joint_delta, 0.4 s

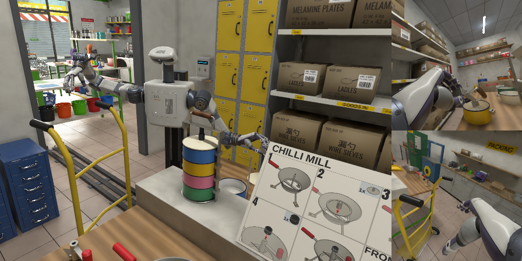R joints 72 106 -31 119 114 -70 31, 384 -384 366, 20 36 -91, 98 -4 20, 96, tips 15 -12 123, 21 106 124, 4 106 125, -13 107 122, -28 104 102. L joints -23 28 29 131 -48 -66 91, 374 604 150, 57 71 -42, 14 -59 -80, 16, tips 16 -32 124, 23 -62 125, 5 -64 125, -12 -58 122, -28 -59 109. Torso joints 613. Base. Camera 1512 574 638, -91 -24 -34, -27 96 2

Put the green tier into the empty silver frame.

Ri500500500m500500500r500500500 L458570554488574550456485t505469487i498521491m500511495 B500500500
